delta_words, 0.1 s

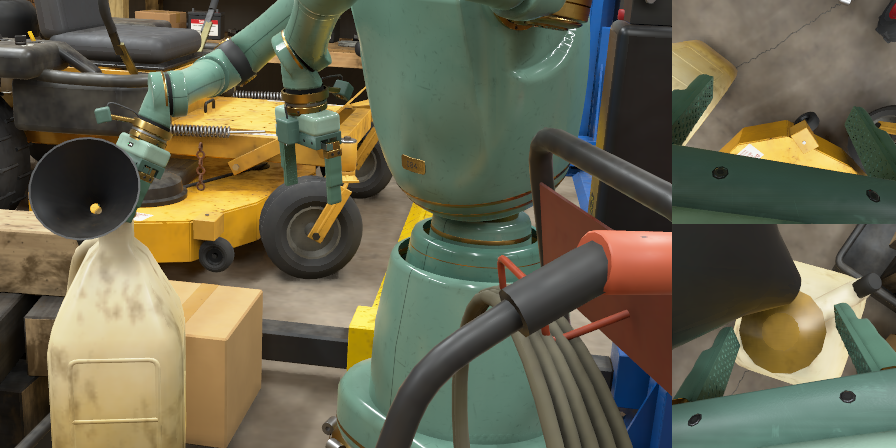R -350 437 1489, -38 89 -28, -59 0 81, 80. L -23 356 1373, 10 99 8, 57 1 -82, 110. Camera 1054, 1 29 96, 100 -4 0

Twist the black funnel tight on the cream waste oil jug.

R left 1 up 2 near 1 tipaway 2 ccw 1 tipright 2 L right 0
